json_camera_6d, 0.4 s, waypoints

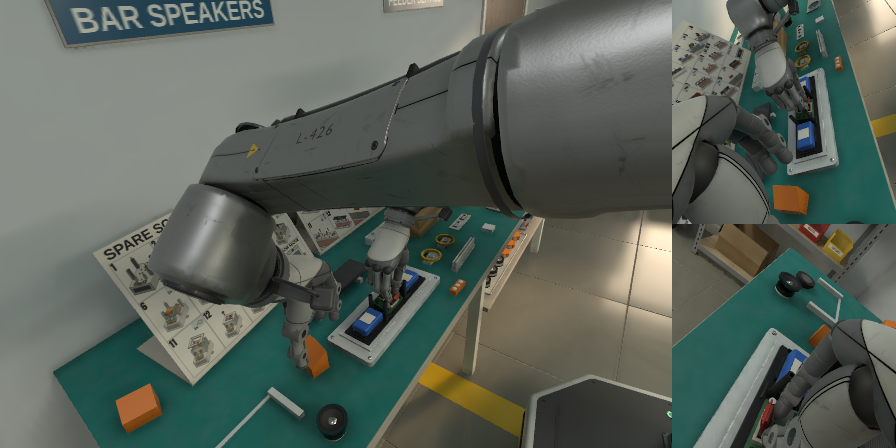R 119 149 761, 9 89 46, -62 41 -67, 2, tips 16 37 135, 17 64 135, 7 47 80, -11 44 71. L -25 143 463, 11 86 49, -30 50 -81, 66, tips 12 -10 134, 26 -92 135, 7 -92 135, -11 -44 71. Base. Camera 565, -11 -87 -49
{"right": {"position": [0.119, 0.149, 0.761], "rotation": [0.780, 0.221, -0.585, -0.619, 0.410, -0.670], "gripper": 0.002, "thumb": [0.016, 0.037, 0.135], "index": [0.017, 0.064, 0.135], "middle": [0.007, 0.047, 0.080], "ring": [-0.011, 0.044, 0.071]}, "left": {"position": [-0.025, 0.143, 0.463], "rotation": [0.947, 0.056, -0.317, -0.302, 0.499, -0.812], "gripper": 0.066, "thumb": [0.012, -0.010, 0.134], "index": [0.026, -0.092, 0.135], "middle": [0.007, -0.092, 0.135], "ring": [-0.011, -0.044, 0.071]}, "base": [0.000, 0.000, 0.000]}

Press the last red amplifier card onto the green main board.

{"right": {"position": [0.116, 0.149, 0.761], "rotation": [0.771, 0.226, -0.596, -0.630, 0.408, -0.661], "gripper": 0.002, "thumb": [0.017, 0.037, 0.135], "index": [0.017, 0.064, 0.136], "middle": [0.007, 0.047, 0.080], "ring": [-0.011, 0.044, 0.071]}, "left": {"position": [-0.025, 0.143, 0.463], "rotation": [0.947, 0.056, -0.317, -0.302, 0.499, -0.812], "gripper": 0.066, "thumb": [0.012, -0.010, 0.134], "index": [0.026, -0.092, 0.135], "middle": [0.007, -0.092, 0.135], "ring": [-0.011, -0.044, 0.071]}, "base": [0.000, 0.000, 0.000]}
